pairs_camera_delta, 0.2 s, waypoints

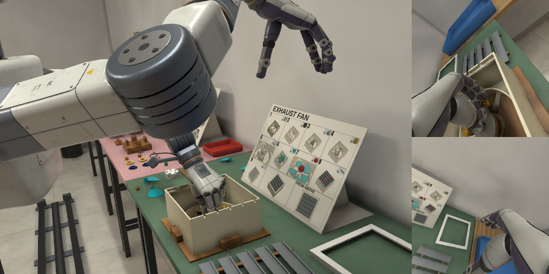R 161 -128 669, 8 95 29, 98 -13 14, 96, tips 15 -12 123, 21 106 124, 4 106 125, -13 107 122, -28 104 102. L 11 209 959, 20 93 31, -55 -16 82, 4, tips 15 -37 123, 24 -65 126, 5 -48 121, -10 -42 56, -22 -42 51. Base. Camera 1346, -8 -95 -29

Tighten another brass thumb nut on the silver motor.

R: position x=-1 y=+0 z=+0 rotation rx=+0.0 ry=+0.0 rz=-0.1 thumb thumb_x=+0 thumb_y=+0 thumb_z=+0 | L: position x=-4 y=+3 z=-2 rotation rx=-3.3 ry=-22.7 rz=-4.4 grip=+14 thumb thumb_x=+1 thumb_y=+7 thumb_z=+1 index index_x=-1 index_y=-4 index_z=+0 middle middle_x=+1 middle_y=-15 middle_z=+3 ring ring_x=+0 ring_y=+2 ring_z=+2 little little_x=+0 little_y=+1 little_z=+2 | base forward=+0 left=+0 turn_left=+0.0
